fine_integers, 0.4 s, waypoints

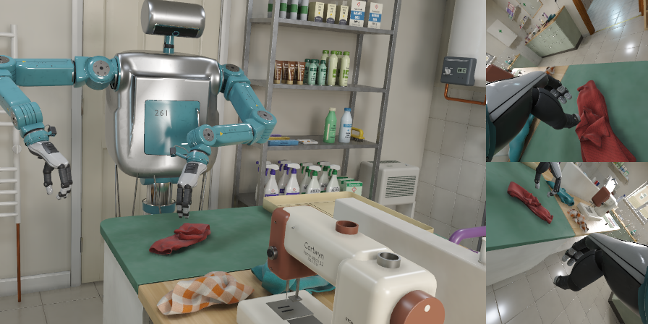R 407 -414 1002, 0 0 -100, 84 53 0, 35, tips 15 22 124, 21 72 126, 4 72 126. L 518 -81 960, 2 -1 -100, -85 53 -2, 37, tips 15 -21 124, 21 -73 125, 4 -73 125. Base. Camera 1829 -558 1417, -88 43 -21, 43 90 7
40673,-41374,100173,-15150,-27521,47,3550,1495,2151,12436,2137,7167,12552,389,7233,12553,51758,-8110,96036,-15232,27352,-310,3683,1530,-2089,12410,2101,-7259,12505,408,-7284,12495,0,0,0

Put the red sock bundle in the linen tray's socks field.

40684,-41390,100184,-15153,-27524,57,3537,1493,2114,12456,2125,7230,12553,380,7220,12505,44188,-2139,97022,-17170,25967,-697,3717,1512,-2059,12440,2104,-7246,12505,426,-7329,12517,0,23,0
